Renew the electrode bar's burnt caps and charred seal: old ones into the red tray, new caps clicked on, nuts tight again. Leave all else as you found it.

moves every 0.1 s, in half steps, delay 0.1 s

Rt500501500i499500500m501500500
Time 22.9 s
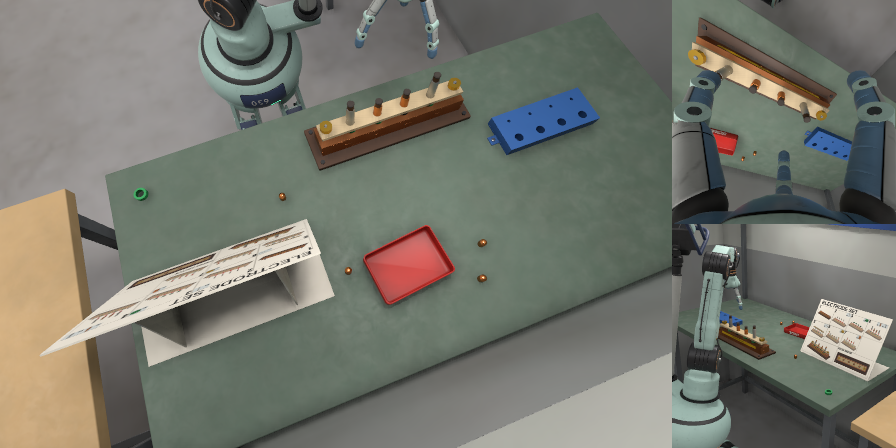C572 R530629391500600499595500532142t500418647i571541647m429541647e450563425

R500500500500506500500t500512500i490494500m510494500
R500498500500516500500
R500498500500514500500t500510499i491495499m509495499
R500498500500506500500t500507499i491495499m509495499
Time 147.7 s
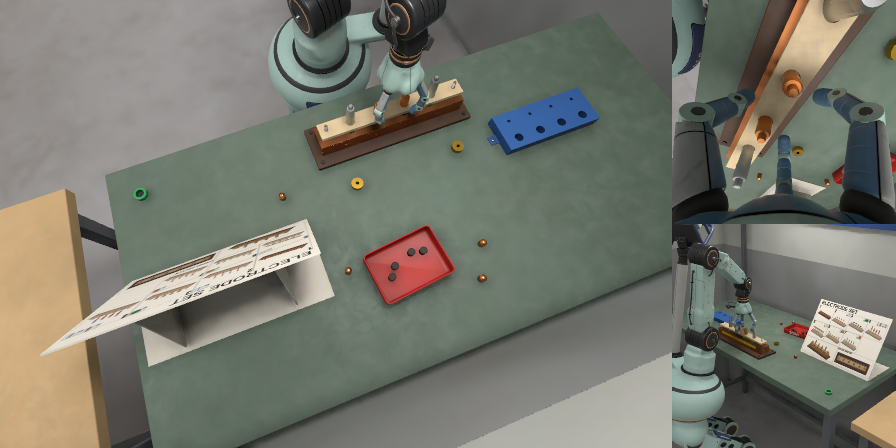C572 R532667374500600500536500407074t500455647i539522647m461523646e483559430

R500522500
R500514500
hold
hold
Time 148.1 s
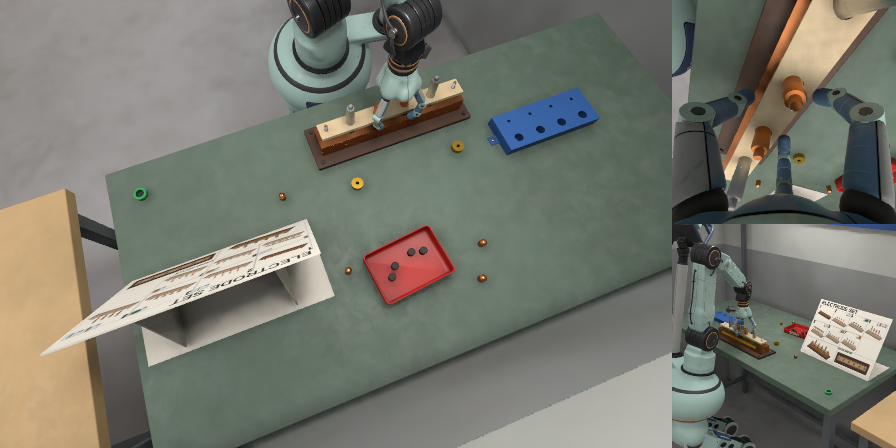C572 R532672374500600500536500407074t500455647i539522647m461523646e485559428

Rt500506500i495497500m505497500
Rt500512500i490494500m510494500
Rt500512500i490494500m510494500
Rt500502500i498499500m502499500
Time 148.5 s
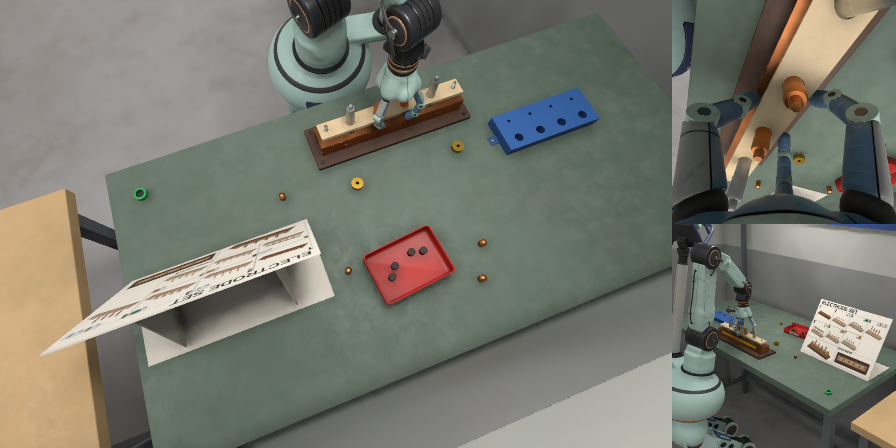C572 R531672374500600500536500407057t500463647i531518647m468519647e485559428

Rt500504498i495497498m504497498
R500500500t500510496i489493495m510493496
Rt500514496i485490495m514490495
Rt500513496i489491496
Rt500517496i490490497m511490497
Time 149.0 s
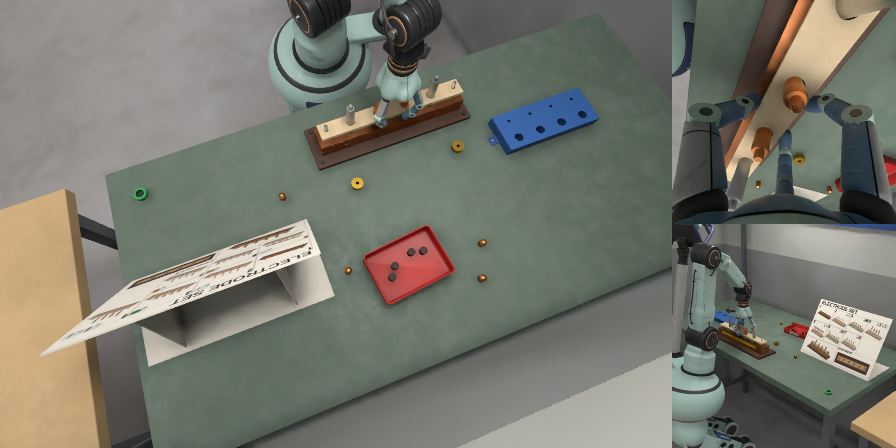C572 R531672374500600500536500407048t500464646i524517645m475517645e485559428

Rt500517495i493490497m508490497
Rt500516496i493489497
Rm506489497
Ri494488497m506488497
R500498500
R501494497
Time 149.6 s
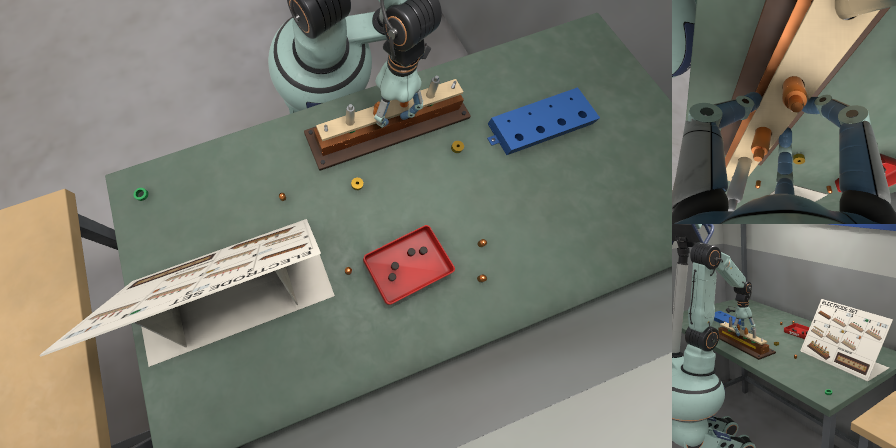C572 R531672374500600500536500407047t500463647i524516645m476516645e485559428

R501490497i495488496m505488496
R499488503
R498486505
R500486500i496488497m504489497
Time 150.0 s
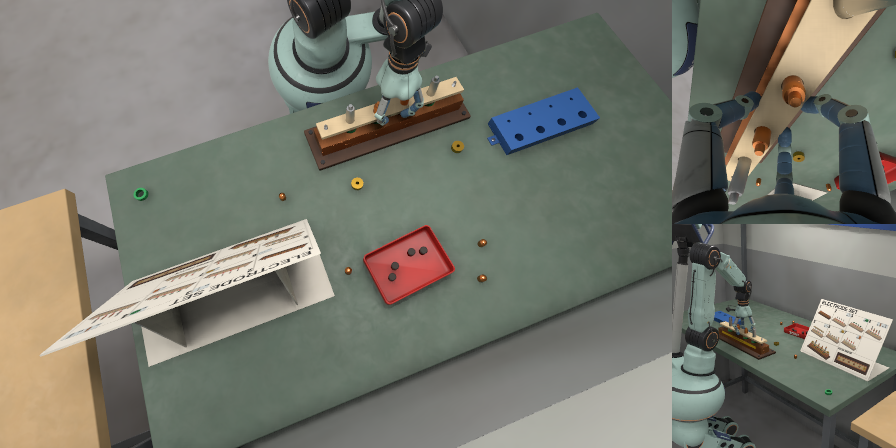C572 R531670374500600500536500407047t500463647i524515645m476516645e484559429

R501486497
R500486500
R500486504i497488497m503488497
R500484500
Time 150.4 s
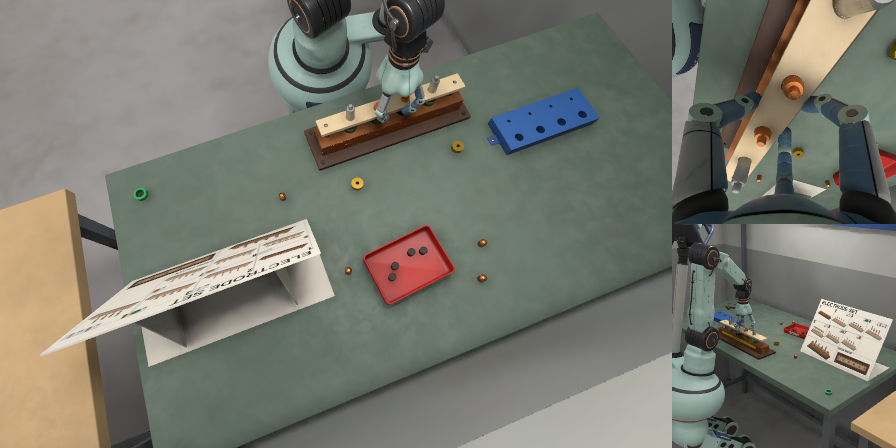C572 R531667374500600500536500407047t500463647i525515646m475515645e483559431

R501484497
R500486500
R500486504m502488498
R499484503
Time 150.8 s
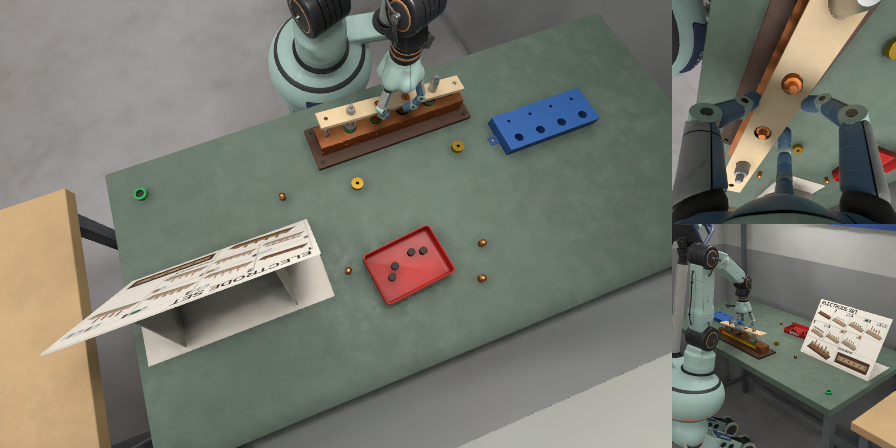C572 R531664374500600500536500407048t500463647i525515645m475515645e482559432

R500482500
R501476497
R500470500
R500466500
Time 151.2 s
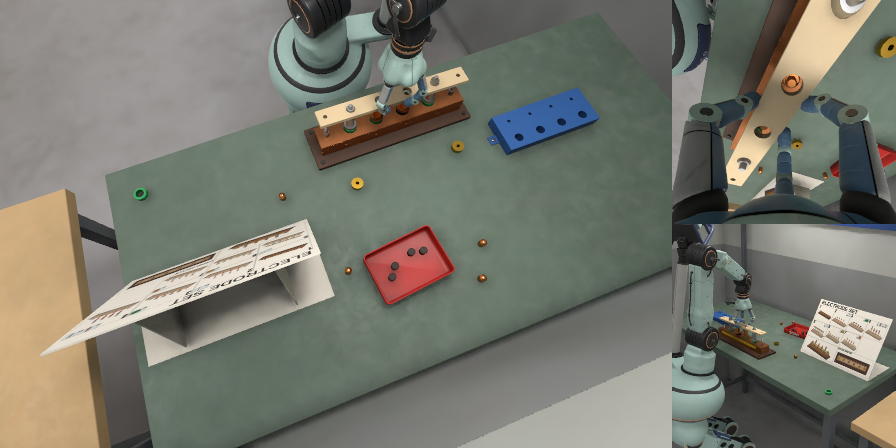C572 R531660374500600500536500407048t500462647i525515645m475515645e481559433

R500462500
R500460500502498499500
R503458497
R506466484500500500500
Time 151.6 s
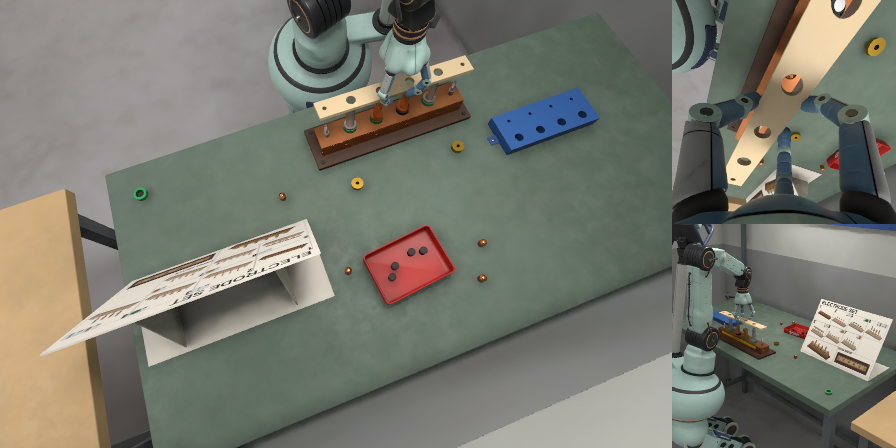C572 R532651374500600500536500407048t500462647i525515645m475515645e478559437

R511482471
R517510453
R523534438
R525548428
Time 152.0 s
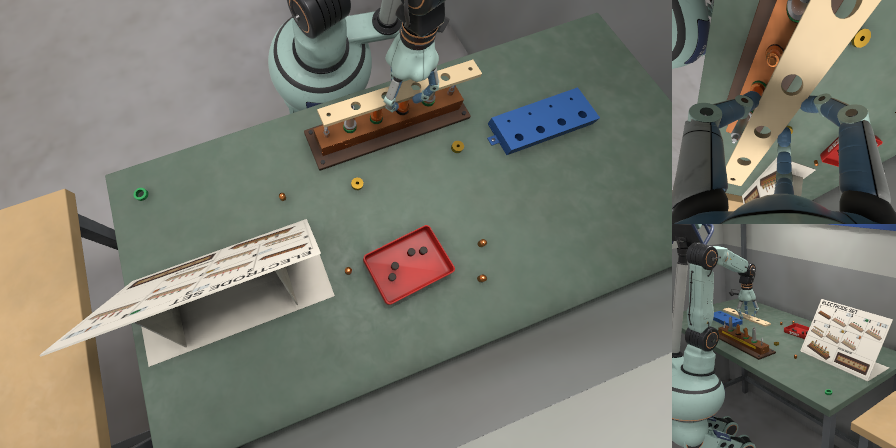C572 R535652364500600500536500407048t500462647i525515645m475515645e485559429

R529556422t500519494i498488497
R527560423
R527564427
R520566450
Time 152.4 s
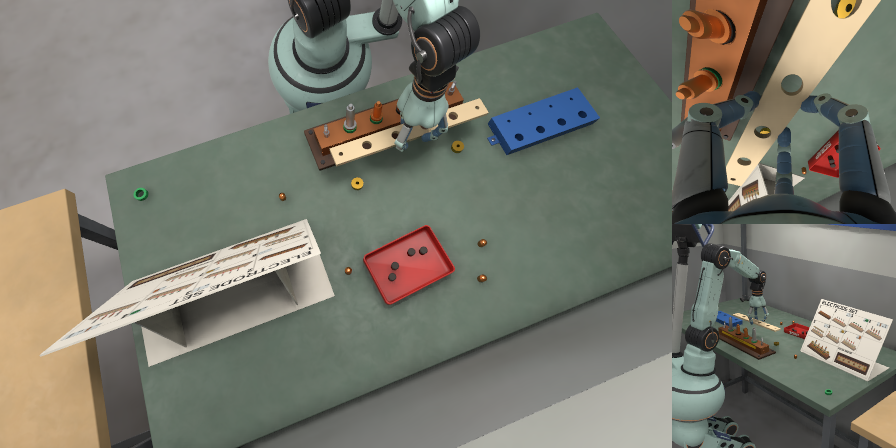C572 R541663350500600501536501407048t500462647i525515645m475515645e494562415

R510566474
R502554490
R499536498
R498518501
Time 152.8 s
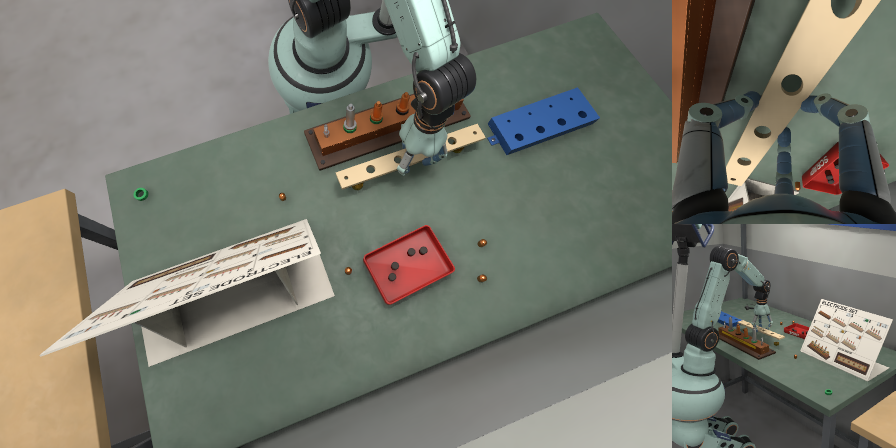C572 R543677344500600501536500407048t500462647i525515645m475515645e502566404

hold
R500498500
hold
R500500500
R499508498502502499500
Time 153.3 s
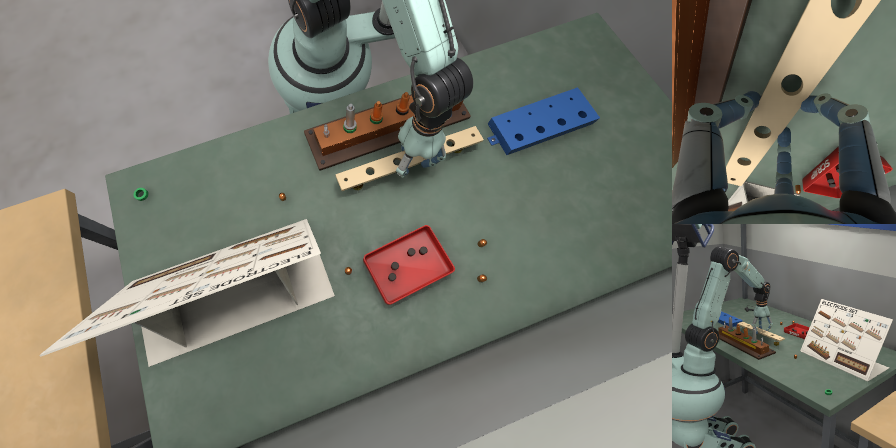C572 R543678344500600500536500407048t500462647i525515645m475515645e502566403

R501518497504502498500
R501520497505500498500
R499518498
R499514498501500497500
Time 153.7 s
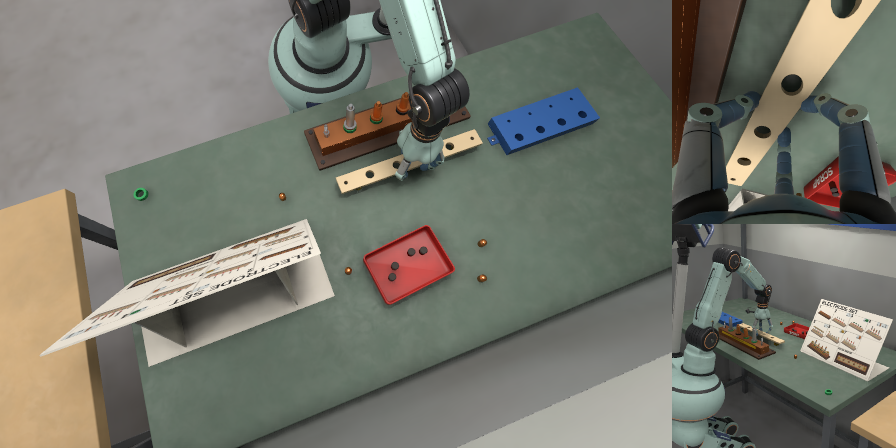C572 R543682344501600503536502407048t500462647i525514645m475515645e503568401

R500512500t500514496i498492498m502492498
Rt500505499i499497500m501497500
Rt500499500i501500500m499501500
Rt500497500i503501500m497502500
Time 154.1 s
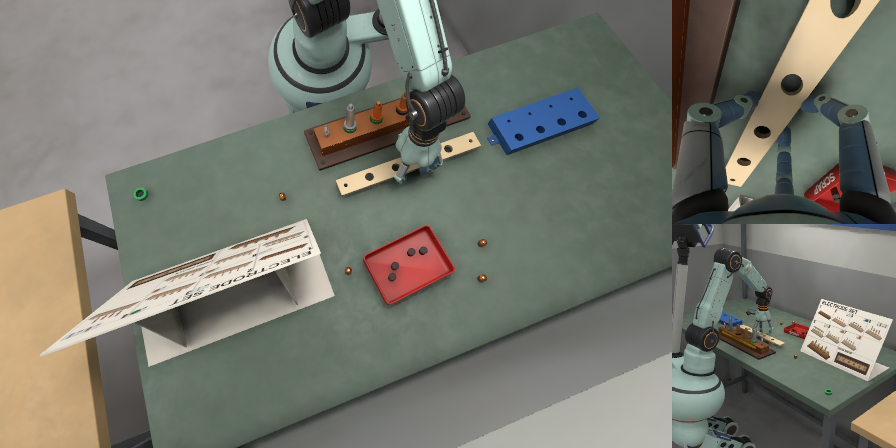C572 R543684343502600503536502407049t500461647i525515646m475516646e503568400

Rt500496500i505502500m495502500
Rt500491499i514507500m486507500
Rt500494500i514507501m488506501
Rt500499500i509505501
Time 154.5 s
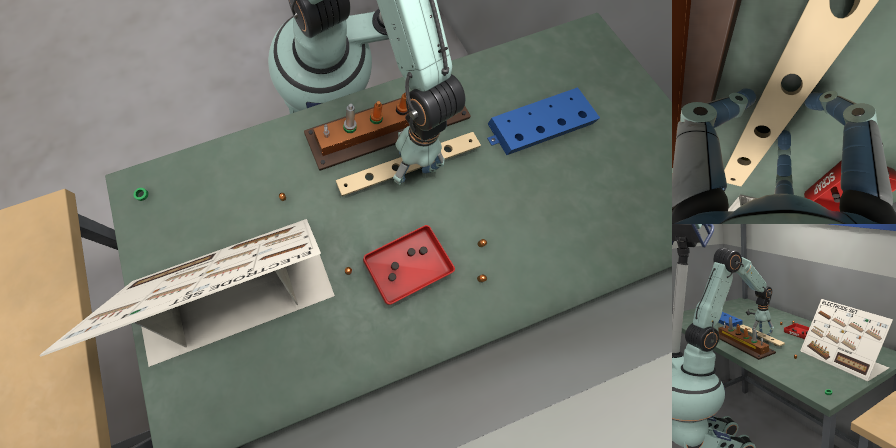C572 R543684344502600503536502407071t500453647i536521646m464521646e503568400

Rt500502500
R500502500m499500500
hold
hold
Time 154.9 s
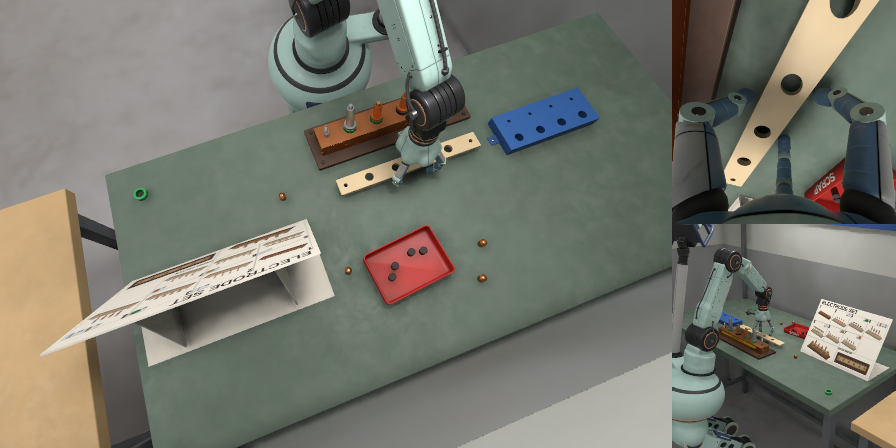C572 R543684344502600503536502407074t500455647i539523647m461522646e503568399

hold
R500482500
R501460502t500506500i495497500m505497500
R500444509500496500500t500512500i490494500m510494500
R498436516500490500500t500513500i490494500m510494500
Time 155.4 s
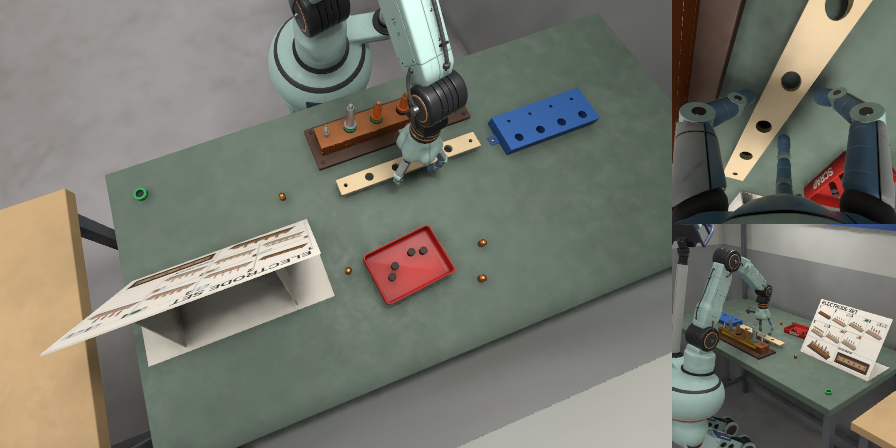C572 R543678344502600503536502407069t500458647i537521647m463521647e501566403

R498444525500480500500t500513500i489494500m510494500
R497460534501468502500t500506500i491495500m506497500
R495468539499464503500t500505500i495497500m504498500
R496470541498464501500i499499500m501500500
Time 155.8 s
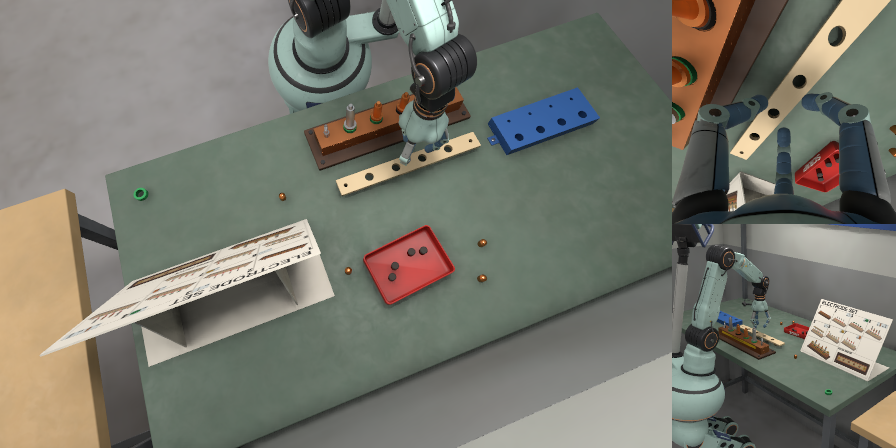C572 R542667350501600503553502415042t500472647i525514647m474515647e496563412

R495470544500462500500t500506498i495497498m505497498
R496470545500462500500t500501500i498499500m503498500
R496470545500462500500
R495470544500464500500m500500501
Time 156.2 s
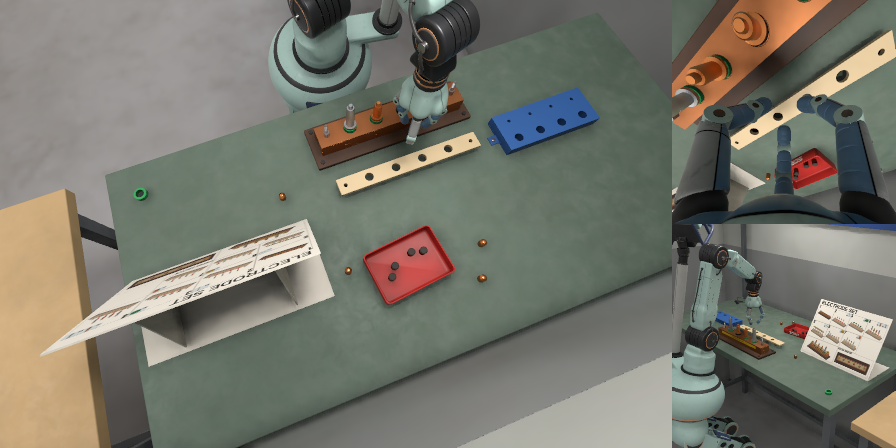C572 R541660360501600502575501433034t500475646i522512646m478513646e490560421

R494470546500464500500t500499500
R496470545498464501500
R495472544498462501500
R496474541500464500500
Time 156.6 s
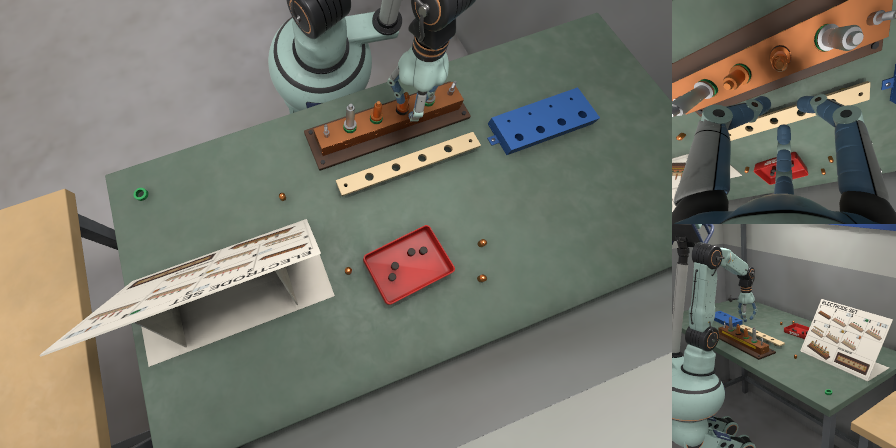C572 R540655369500600500589500453036t500474647i522513647m477513647e485559427

R497480538500466500500
R497488534500466500500
R497512528502476499500
R498532520502488499500
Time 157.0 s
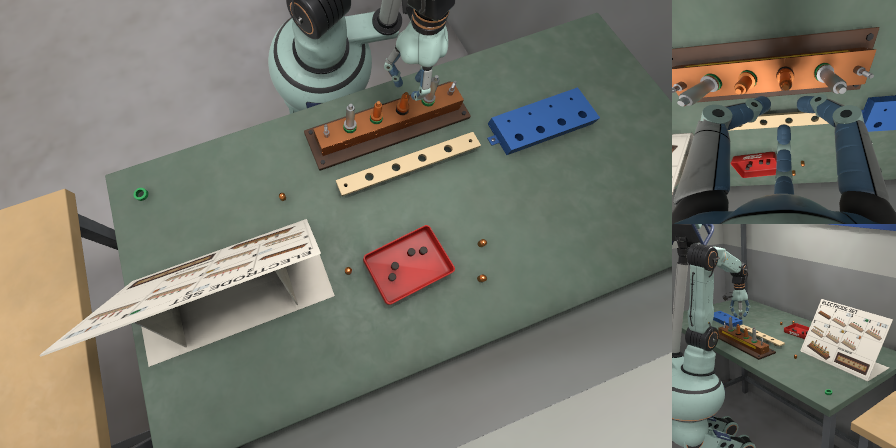C572 R539650378500600499598500481036t500474647i522513647m477513647e477559433

R498538510
R499534503
R500520500500500500500
hold
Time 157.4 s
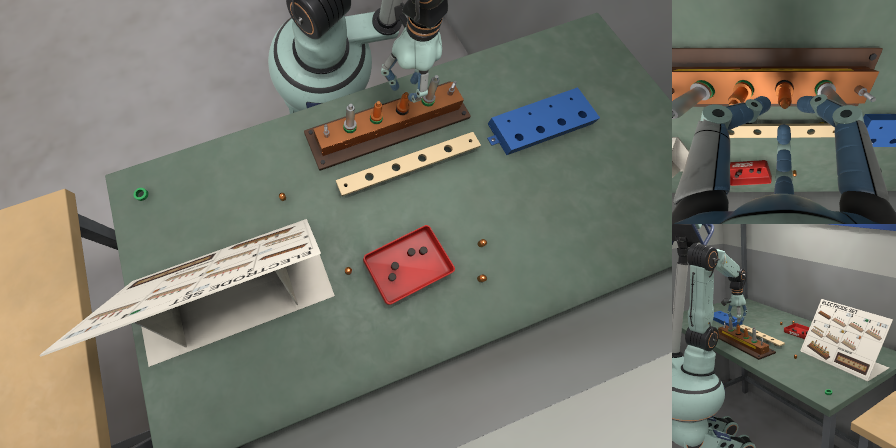C572 R539658380500600500599500484036t500474647i522513647m477513647e479559432

hold
hold
R500510500
R500522500
R500528500
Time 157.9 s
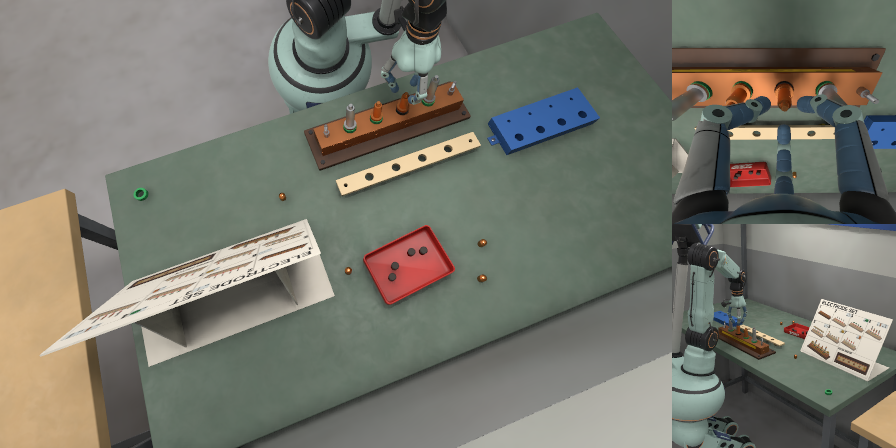C572 R539660380500600500599500485036t500474647i522513647m477513647e480559431

R500530500
R500526500
R500520500
R500512500
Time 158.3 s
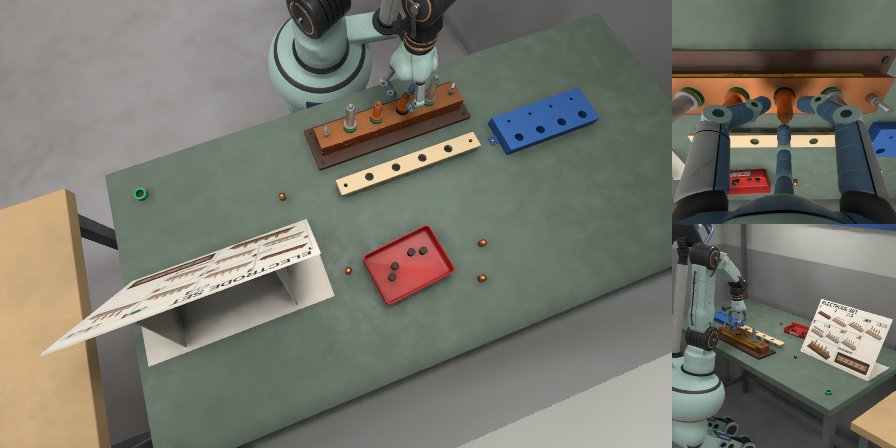C572 R539666380500600500599500485036t500474647i522513647m477513647e482559429

hold
hold
Rt500505500i495497500m504497500
hold
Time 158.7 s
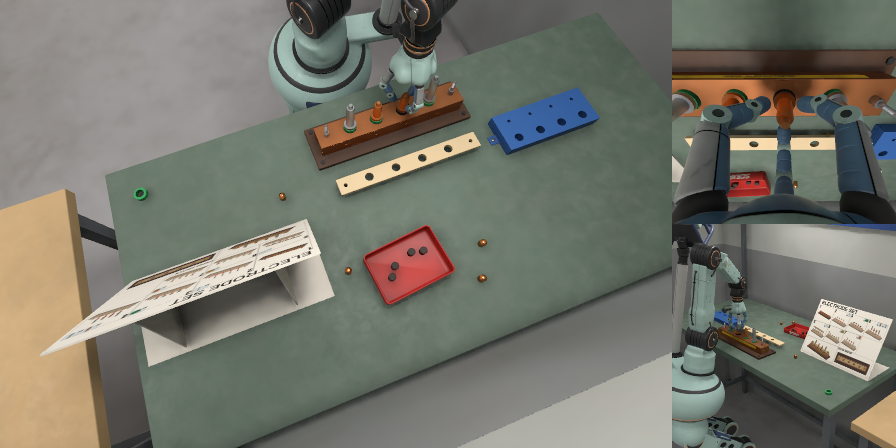C572 R539667380500600500599500485034t500475647i521512647m478513647e482559429

Rt500505500i495497500m504497500
Rt500505500i495497500m505498500
Rt500505500i495497500m505498500
Rt500505500i495497500m505498500
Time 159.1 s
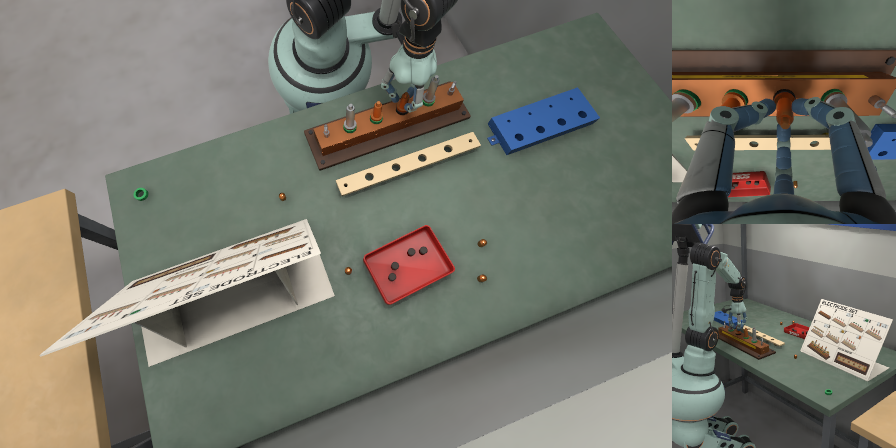C572 R539667380500600500599500485020t500482647i515509647m484509647e482559429

Rt500505500i499500500m505497500
Rt500501500i500500499m502498500
Rt500504498i492495496m506496497
Rt500508496i487492494m510494494
Rt500509495i487492493m511494493
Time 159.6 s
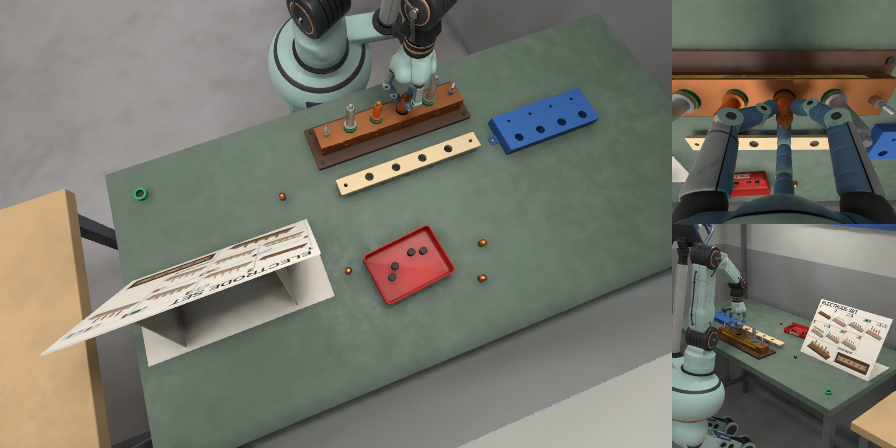C572 R539667380500600500599500485016t500484647i514508647m486508647e482559429

Ri488493494m510495494
Rt500508496
hold
Ri489493494
R500496500
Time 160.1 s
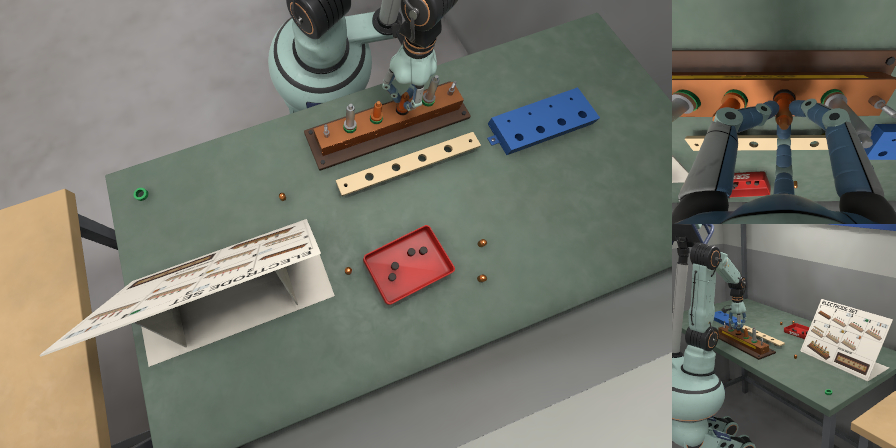C572 R539667380500600500599500485015t500485646i513508647m487508646e482559429

R500484500
R500468500
R500456500
R500452500i488492493m511495494
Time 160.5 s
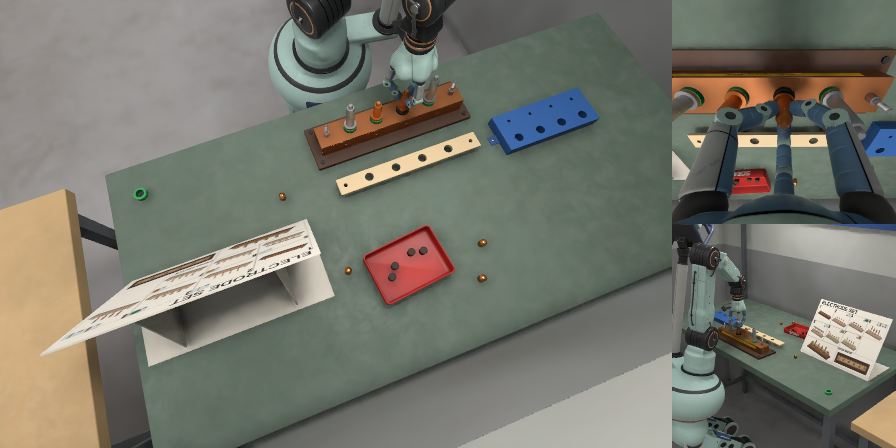C572 R539663380500600500599500485015t500485646i513508647m487508646e481559430

R500450500t500510495i487491492m512494493
R502450499t500511495i485490492m513493493
R505448498i484490491m514493493
R512448497
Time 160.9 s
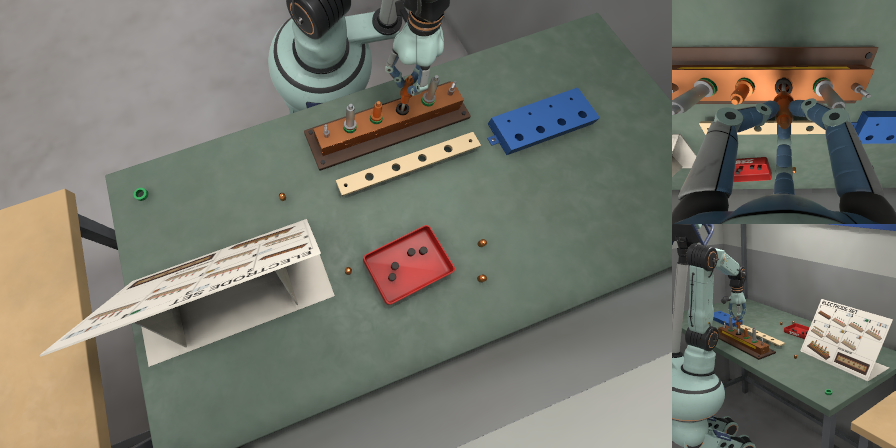C572 R539651380500600500599500484014t500485646i513507647m487508646e476559434

R534462492
R557480486
R581498480
R596508475
